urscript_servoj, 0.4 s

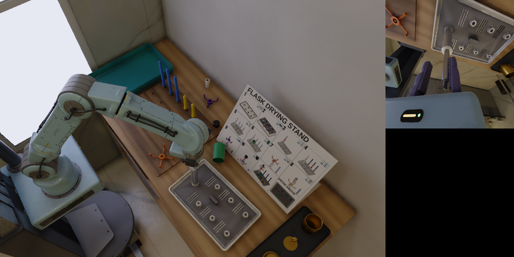R joints 27 34 -20 86 -7 73 75, 489 -354 205, 1 1 -100, 57 -82 0, 36. Torso joints 512. Base. Camera 246 -743 1145, 29 45 -84, 80 -60 -5
servoj([0.4746, 0.6014, -0.3459, 1.5024, -0.1166, 1.2678, 1.3049])
rq_move(128)
set_torso([0.512])
set_base([0.000, 0.000, 0.0000])

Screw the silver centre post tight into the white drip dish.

servoj([0.6524, 0.5834, -0.2122, 1.5479, 0.1483, 1.2162, 1.1181])
